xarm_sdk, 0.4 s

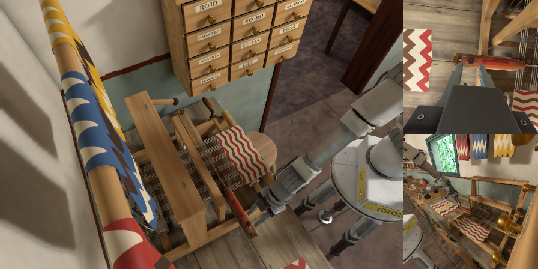R 425 333 1072, 27 26 -93, 70 -71 0, 32. Camera 472 615 1976, 21 -50 -84, -95 -32 -4
arm.set_servo_cartesian([425.2, 333.4, 1072.0, 179.9, -22.1, 44.9])
arm.set_gripper_position(340)

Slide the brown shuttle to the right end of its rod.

arm.set_servo_cartesian([428.3, 336.3, 1062.4, 179.9, -22.1, 44.9])
